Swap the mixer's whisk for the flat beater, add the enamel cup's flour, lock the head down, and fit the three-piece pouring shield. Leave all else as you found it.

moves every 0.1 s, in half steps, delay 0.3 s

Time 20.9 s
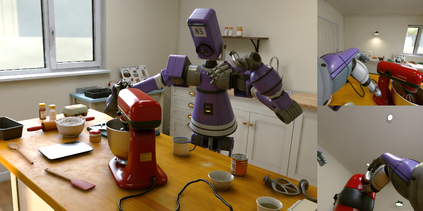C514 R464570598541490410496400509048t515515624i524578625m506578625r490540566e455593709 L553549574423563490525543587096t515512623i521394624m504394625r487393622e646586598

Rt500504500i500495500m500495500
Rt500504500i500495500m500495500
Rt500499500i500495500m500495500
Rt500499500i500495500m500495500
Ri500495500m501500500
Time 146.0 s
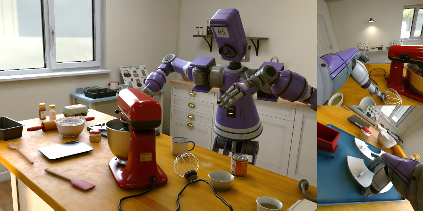C514 R459644707497600499410497456073t516503624i524590626m506591625r490540566e520552766 L562570548438578500543534584096t515512623i521395625m504394626r488393622e672570577

R497500510
R498500504500496500500
hold
hold
hold
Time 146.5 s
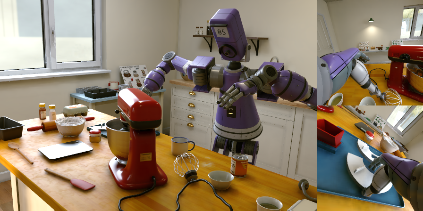C514 R458643710494600496418493444073t515503624i524591625m506591625r490540566e521549766 L562570548438578500543534584096t515512623i521395625m504394626r488393622e672570577

hold
hold
hold
Rm500499500
R503500500t500505500i500495500m500495500
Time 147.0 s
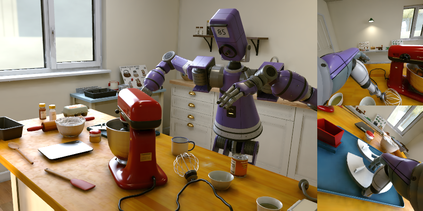C514 R458643710494600497418493444073t515503624i524591625m506591625r490540566e520548765 L562570548438578500543534584096t515512623i521395625m504394626r488393622e672570577

R504500502t500508500i500493500m500492500
Rt500510500i500490500m500495500
Rt500505500i500495500m500495500
Rt500504500i500496500m500496500
Ri500498500m500498500
